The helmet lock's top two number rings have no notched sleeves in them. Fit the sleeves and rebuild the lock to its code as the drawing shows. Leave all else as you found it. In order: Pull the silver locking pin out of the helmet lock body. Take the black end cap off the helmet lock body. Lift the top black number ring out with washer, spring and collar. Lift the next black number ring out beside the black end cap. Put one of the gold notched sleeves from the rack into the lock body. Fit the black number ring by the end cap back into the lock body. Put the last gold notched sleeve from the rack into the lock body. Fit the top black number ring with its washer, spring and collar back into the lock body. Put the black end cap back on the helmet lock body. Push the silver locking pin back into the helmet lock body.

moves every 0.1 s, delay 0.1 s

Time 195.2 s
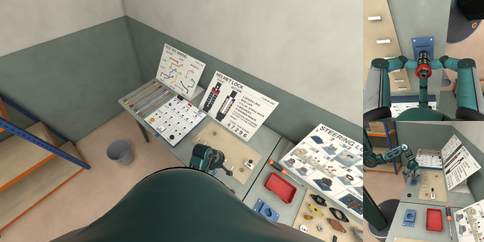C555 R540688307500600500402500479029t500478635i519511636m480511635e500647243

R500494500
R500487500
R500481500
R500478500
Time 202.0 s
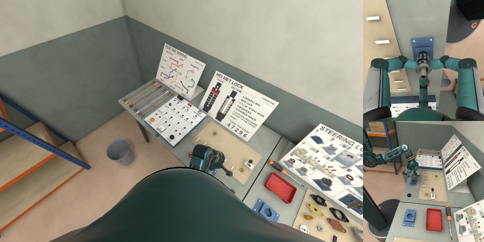C555 R540687307500600500402500479029t500477635i520512635m481511635e500647244

R503474498
R506480495
R514487488500501500500
R522496480500502500500
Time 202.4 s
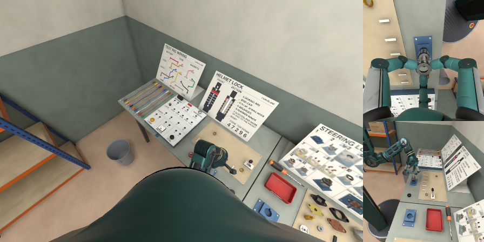C555 R542677306500600500402500479029t500477635i520512635m481511635e501647246

R529508474499503500500
R531520473
R528531476500502499500
R522538480500502499500
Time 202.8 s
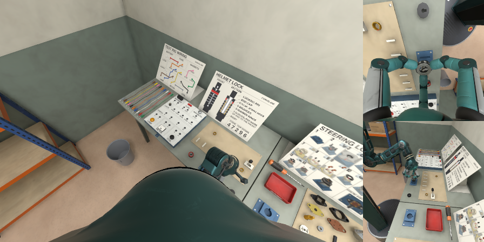C555 R554682295499600500402499482029t500477635i520512635m481511635e498647243

R515542486
R510542491500501499500
R505537496
R502530498
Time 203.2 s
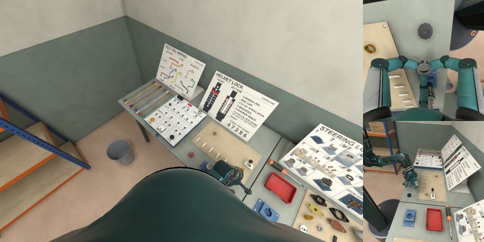C555 R560699290499600500401499484029t500477635i520512635m481511635e496646241

R500521499
R500513500t500502499i495498498m505498498
R500506500t500501500i498499500m502499500
R500502500t500499500i501500500m499500500
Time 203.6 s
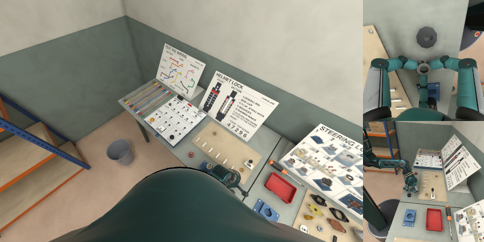C555 R560707289500600500401500484029t500477635i520512636m481511636e495646241

Rt500498500
Ri502501499m498501499
Rt500497500
Rt500497500i503502500m497502500
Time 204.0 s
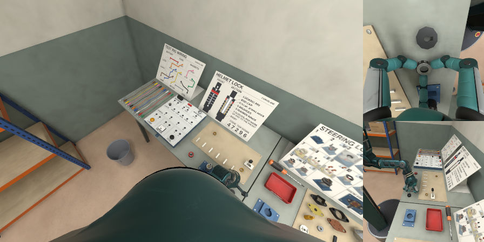C555 R560707289500600500401500484033t500475635i522513636m480512636e495646241

Rt500497500m496502500
Rt500498501m497502501
hold
Rt500499501
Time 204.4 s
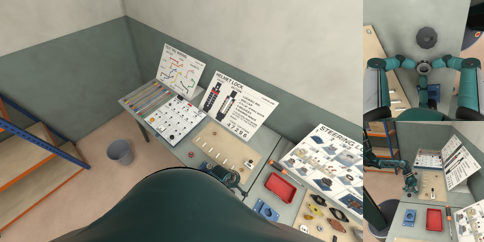C555 R560707289500600500401500484040t500471636i525514636m476514636e495646241

hold
Ri500500501
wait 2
R500493500t500505500i496498500m504498500
R501485501t500503500i498499500m502499500
R504482503500503500500t500502499i497498499m503498499
R508483505500506500500t500501500i498499500m502499500
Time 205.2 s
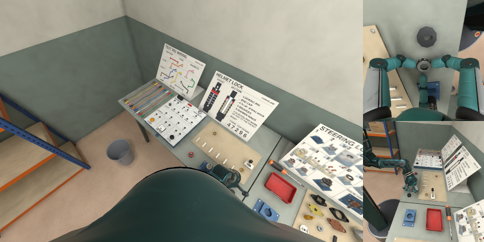C555 R560703290500600500401500485035t500475636i523513636m478513636e496646241

R517486510500512500500t500500499i498499499m501499499
R526490516500518500500t500502499i496498498m504498498
R534493520500524500500t500499500i499500500m500500501
R538495522500527500500t500501500i498499499m502499499
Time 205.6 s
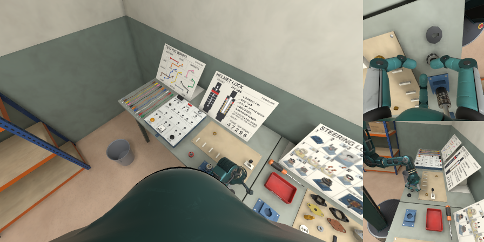C555 R569698295500600500400500506030t500476635i520511635m480511635e506646251

R537497522500527500500t500501501i501500501m499501501
R533499520499524500500t500501500i499499500m502499499
R527500516499519500500t500501501i501500501m499500501
R521500512500515500500
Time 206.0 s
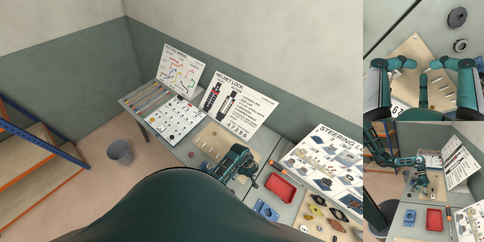C555 R583697303500600500409500542029t500476636i519511636m481511635e522642266

R514500508500510500500
R508500505500507499500
R504500502
hold
